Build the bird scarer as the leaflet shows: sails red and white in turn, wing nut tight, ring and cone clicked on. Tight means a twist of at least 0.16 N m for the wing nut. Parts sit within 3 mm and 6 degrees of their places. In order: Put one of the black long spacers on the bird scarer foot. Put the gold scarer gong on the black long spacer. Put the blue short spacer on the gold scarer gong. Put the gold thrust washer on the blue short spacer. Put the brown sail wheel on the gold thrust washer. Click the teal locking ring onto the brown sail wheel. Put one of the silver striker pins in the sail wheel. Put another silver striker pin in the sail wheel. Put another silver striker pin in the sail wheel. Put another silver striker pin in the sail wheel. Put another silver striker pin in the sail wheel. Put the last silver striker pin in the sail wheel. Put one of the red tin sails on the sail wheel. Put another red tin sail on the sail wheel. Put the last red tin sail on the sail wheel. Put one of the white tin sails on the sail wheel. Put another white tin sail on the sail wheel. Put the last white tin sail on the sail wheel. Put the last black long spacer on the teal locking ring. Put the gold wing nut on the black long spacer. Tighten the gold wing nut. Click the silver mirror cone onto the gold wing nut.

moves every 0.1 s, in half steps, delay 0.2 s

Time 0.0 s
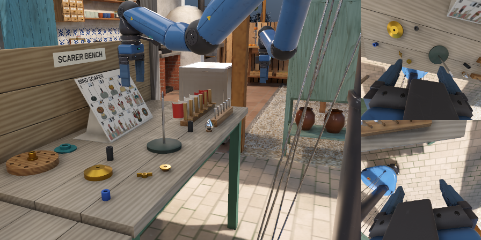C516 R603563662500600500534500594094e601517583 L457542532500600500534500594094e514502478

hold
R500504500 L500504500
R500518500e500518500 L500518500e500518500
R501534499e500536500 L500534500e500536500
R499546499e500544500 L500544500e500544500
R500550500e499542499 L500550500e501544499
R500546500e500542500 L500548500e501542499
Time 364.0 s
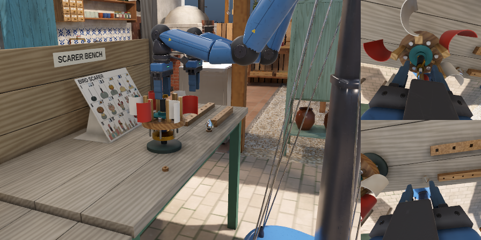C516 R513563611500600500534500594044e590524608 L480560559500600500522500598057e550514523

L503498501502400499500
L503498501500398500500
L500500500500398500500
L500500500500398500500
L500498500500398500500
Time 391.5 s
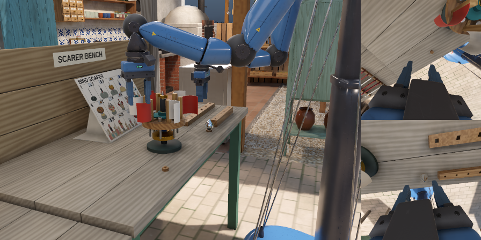C516 R524578610500600500534500594058e603526607 L465553503500600500593500536044e543513502

R524556500
R513548501
R504538499
R502526499
R502516499
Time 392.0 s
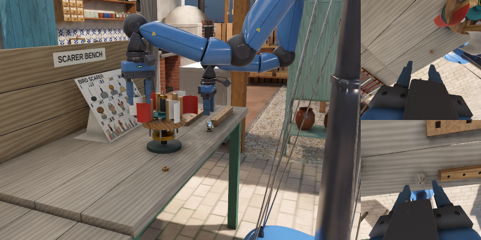C516 R529592611500600500534500594058e609527607 L465553503500600500593500536044e543513502

R502508499
R502504499
hold
hold
hold
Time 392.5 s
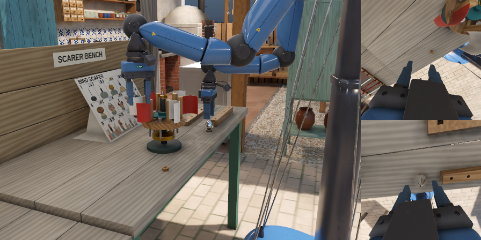C516 R529595610500600500534500594058e609527607 L465553503500600500593500536044e543513502

R500504500
R500510500
R500514500
R500518500
R500522500
R500526500
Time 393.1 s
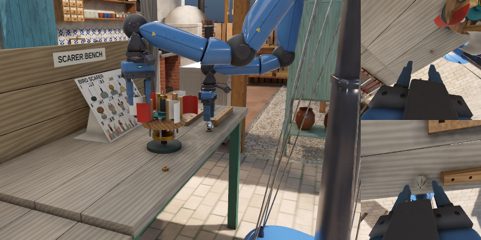C516 R529598610500600500534500594058e608527607 L465553503500600500593500536044e543513502

R502530499
R501530497
R499524498
R500516500
R501510502
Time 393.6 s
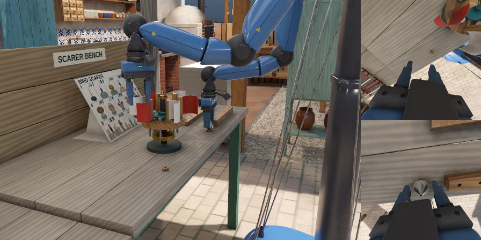C516 R529606610500600500534500594058e606527607 L465553503500600500593500536044e543513502

R500506500
R502502499
hold
hold
R500500500500500500470
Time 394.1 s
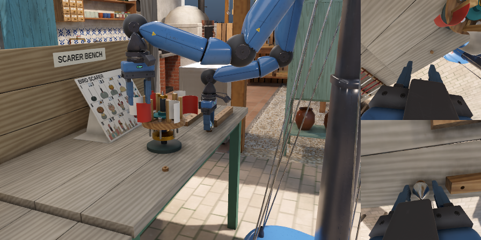C516 R530607610500600500534500594058e606526607 L465553503500600500593500536044e543513502

hold
hold
hold
hold
hold
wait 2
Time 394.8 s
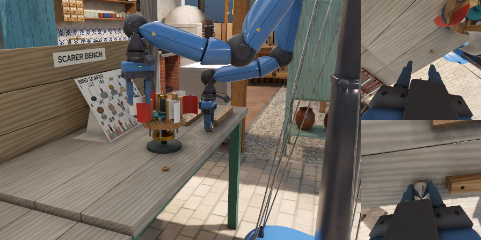C516 R529607610500600500534500594038e606526607 L465553503500600500593500536044e543513502

R501498502
R499494503
R501492502
R501490502
R503488501
R503486501
R503482501
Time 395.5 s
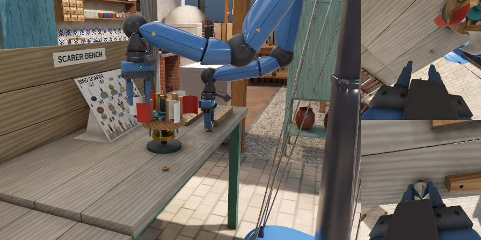C516 R529606610500600500534500594038e607527607 L465553503500600500593500536044e543513502

R500478500
R500474500 L502500499
R502472499
R502470499
R500470500
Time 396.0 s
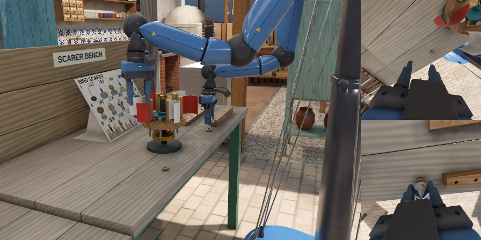C516 R530600610500600500534500594038e609527607 L465553503500600500593500536044e543513502

R501476502
R501482502
R500488500
hold
hold
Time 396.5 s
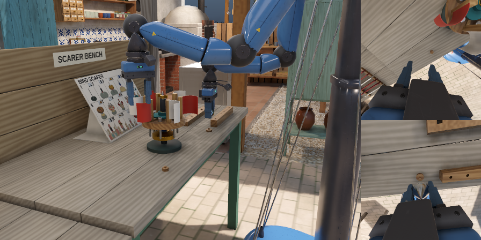C516 R530593610500600500534500594038e609527607 L465553503500600500593500536044e543513502

hold
R496492501
R490482500
R484468499
R480456499
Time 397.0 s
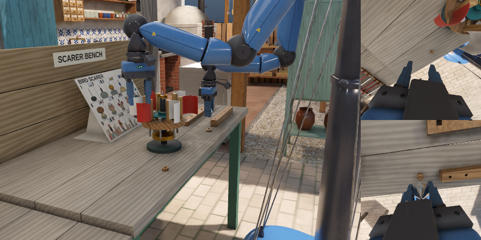C516 R529591610500600500534500594038e609527607 L465553503500600500593500536044e543513502

R473448499
R469444497499500503500
R469442494
R472442491
R468444488
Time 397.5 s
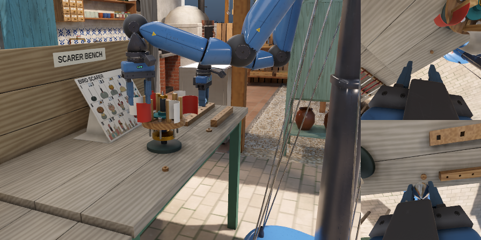C516 R522577609499600500534500594038e602526607 L465553503500600500593500536044e543513502

R464448483501500502500
R461454478499500503500
R457460474499500503500
R456460467499500503500
R456460465499500503500
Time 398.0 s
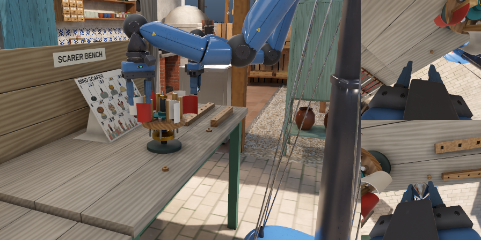C516 R511563604497600500534501594038e591524606 L465553503500600500593500536044e543513502

R455462463
R455466460498500501500
R461476454
R466486448
R466488443500500500500
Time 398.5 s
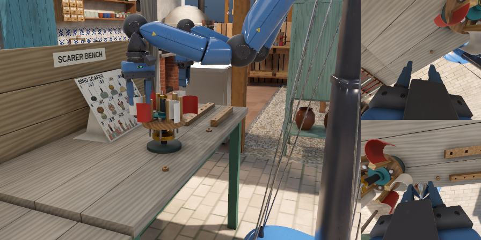C516 R499554593496600500534502594038e577519602 L465553503500600500593500536044e543513502

R465488442499500498500
R466488443
R468488447499500498500
R468488447501500497500
R467490445
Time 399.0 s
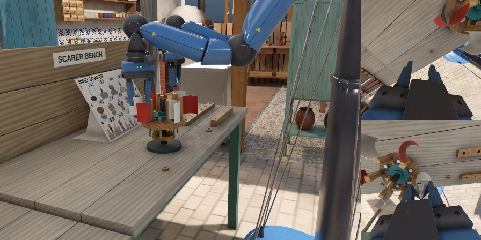C516 R490551577498600500534501594038e567513595 L465553503500600500593500536044e543513502

R467490445499500498500
R471490447499500498500
R475494454
R482498464500500500500
R488502479
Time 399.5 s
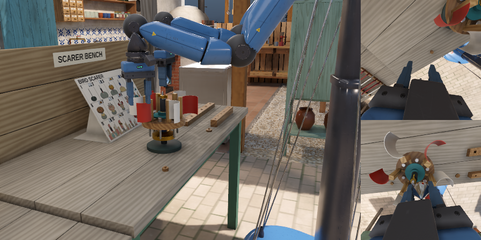C516 R482549562500600500534500594038e557504587 L465553503500600500593500536044e543513502

R493508493500500500500
R497508499
R500504500
R500502500
hold
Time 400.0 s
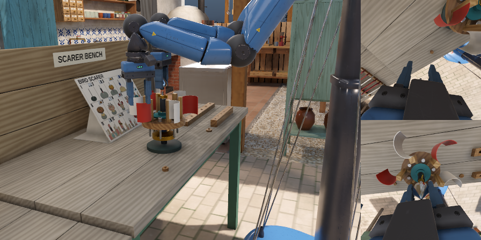C516 R480550559500600500534500594038e555502586 L465553503500600500593500536044e543513502

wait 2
R503500501
R506502501
R504504499
R500504500
R500504500
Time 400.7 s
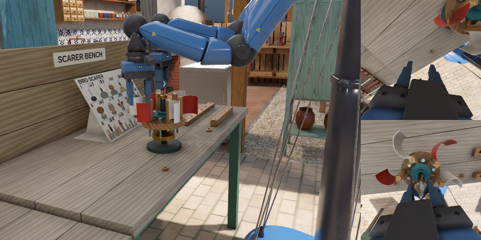C516 R480551559500600500534500594038e555502586 L465553503500600500593500536044e543513502

R500504500
R500504500
R500502500
R500502500
R500504500
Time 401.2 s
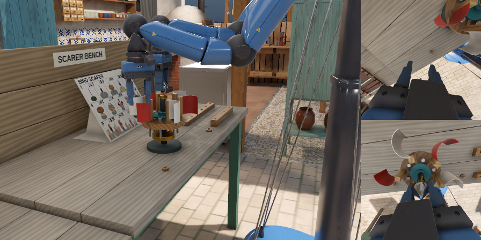C516 R480552559500600500534500594038e555502586 L465553503500600500593500536044e543513502

R502504499
R502502499
R500504500
R500506500
hold
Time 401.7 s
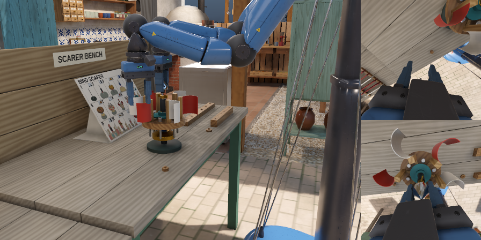C516 R480553559500600500534500594038e555503586 L465553503500600500593500536044e543513502

R500502500
R500504500
R502506499
R502506499500500500500
R502508499
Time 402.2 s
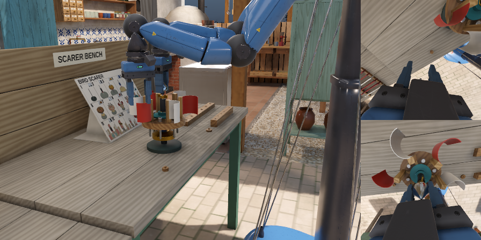C516 R480554559500600500534500594038e555502586 L465553503500600500593500536044e543513502

R502510499
hold
R499500498
R500500500
hold
hold
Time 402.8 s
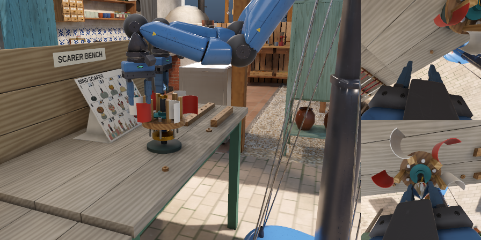C516 R480554559500600500534500594038e555502586 L465553503500600500593500536044e543513502

hold
hold
R502498499
R502496499
hold
R503494501
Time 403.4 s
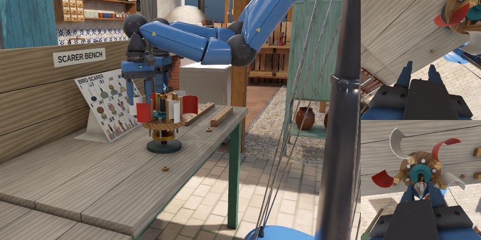C516 R480554559500600500534500594038e555502586 L465553503500600500593500536044e543513502

hold
R502494499
hold
hold
hold
hold
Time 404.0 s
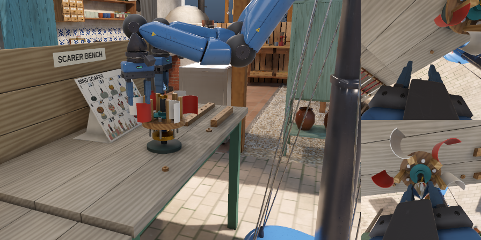C516 R480554559500600500534500594038e555503586 L465553503500600500593500536044e543513502

hold
R502498499
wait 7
R502500499500500500526
hold
hold
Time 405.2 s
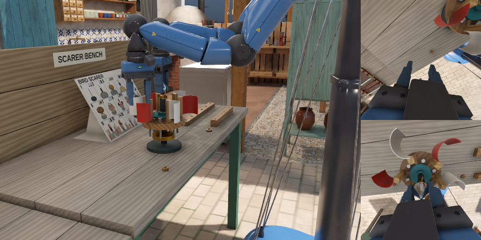C516 R480554559500600500534500594038e555502586 L465553503500600500593500536044e543513502

hold
hold
hold
R499496503
R499486503
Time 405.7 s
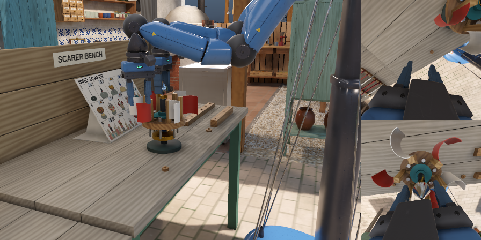C516 R480555559500600500534500594064e555502586 L465553503500600500593500536044e543513502

R500474500
R500464500
R501458502
R505454511
R509458523498498501500
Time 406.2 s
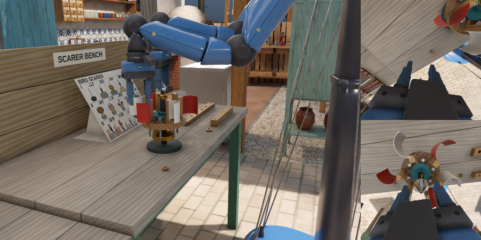C516 R480547559500600500534500594064e554502586 L465553503500600500593500536044e543513502

R515480539499496503500
R523498550501496504500
R527504557499496506500
R527506557498494504500
R529510553501492502500
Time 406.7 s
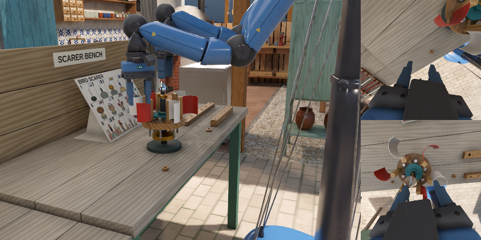C516 R485542571496600499531502595064e560508592 L465553503500600500593500536044e543513502

R530514550503490501500
R530520550502488499500
R533522550502488499500
R532522550502488499500
R534524552502488499500
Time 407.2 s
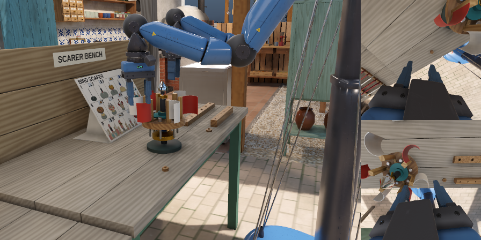C516 R493546585496600499522502598064e569515599 L465553503500600500593500536044e543513502

R534526552502486499500
R534526552502488499500
R531524552501488497500
R530526550501488497500
R528528551502490496500
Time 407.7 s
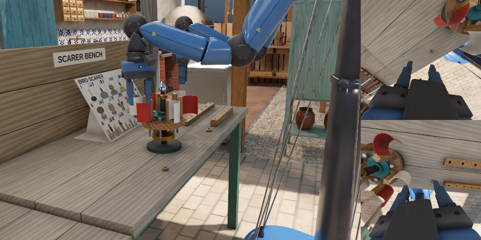C516 R501553600497600500509501600064e579520605 L465553503500600500593500536044e543513502

R529528548502492496500
R523524540501492497500
R516518530501494497500
R514512520501496497500
R510506510
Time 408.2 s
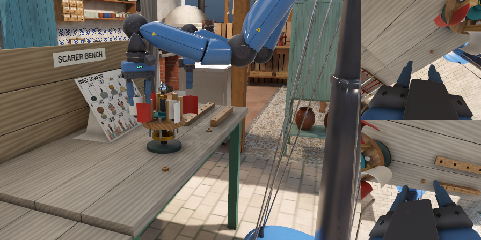C516 R508560612500600500501500600064e585522608 L465553503500600500593500536044e543513502

R503502505
hold
hold
hold
hold
